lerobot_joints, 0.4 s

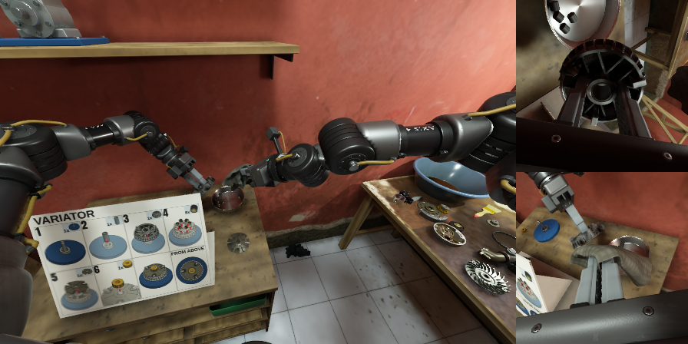R joints 107 16 -101 116 -31 -27 129, 529 105 302, 46 73 -51, 82 -56 -7, 3. L joints 100 45 -111 74 -59 49 120, 584 298 172, -10 -66 -75, -12 -74 67, 33. Torso joints 735. Base. Camera 135 13 622, 77 11 -63, 14 -99 0
{"right_j1.pos": 106.6, "right_j2.pos": 16.2, "right_j3.pos": -100.5, "right_j4.pos": 115.7, "right_j5.pos": -31.2, "right_j6.pos": -27.1, "right_j7.pos": 128.8, "right_grip.pos": 3, "left_j1.pos": 99.9, "left_j2.pos": 45.2, "left_j3.pos": -110.7, "left_j4.pos": 73.5, "left_j5.pos": -58.8, "left_j6.pos": 48.7, "left_j7.pos": 119.8, "left_grip.pos": 30, "t1.pos": 734.8, "forward.pos": 0.0, "left.pos": 0.0, "turn_left.pos": 0.0}

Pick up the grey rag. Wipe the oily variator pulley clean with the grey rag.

{"right_j1.pos": 98.6, "right_j2.pos": 25.4, "right_j3.pos": -97.7, "right_j4.pos": 125.9, "right_j5.pos": -15.6, "right_j6.pos": -37.0, "right_j7.pos": 113.5, "right_grip.pos": 5, "left_j1.pos": 92.2, "left_j2.pos": 43.2, "left_j3.pos": -98.3, "left_j4.pos": 69.7, "left_j5.pos": -53.7, "left_j6.pos": 75.4, "left_j7.pos": 117.5, "left_grip.pos": 1, "t1.pos": 735.2, "forward.pos": 0.0, "left.pos": 0.0, "turn_left.pos": 0.0}
